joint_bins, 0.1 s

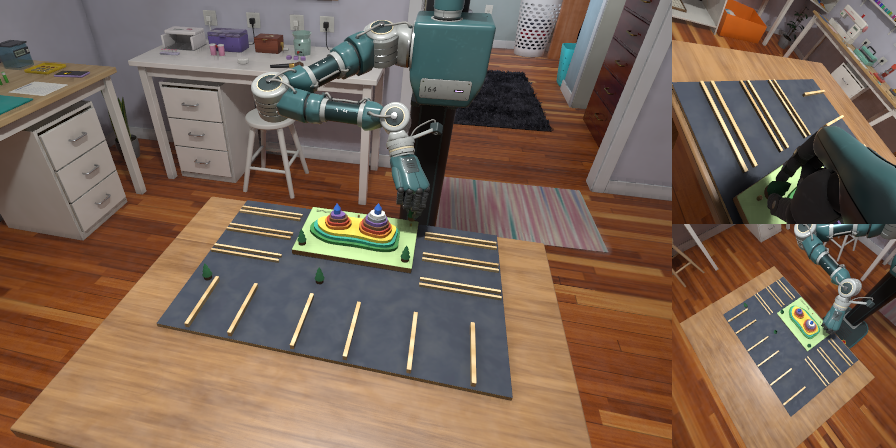R joints 69 49 -89 134 35 -69 62, 421 -26 73, 4 1 -100, 87 49 4, 4, tips 15 32 124, 16 59 125, 7 44 67, -10 41 59, -21 41 54. Torso joints 613. Camera 1282 -30 667, -78 -17 -60, -21 98 0

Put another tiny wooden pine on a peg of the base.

127 128 128 128 126 129 128 0 128 128 128 128 128 128 128 128 128 128 128 128 128 128 128 128
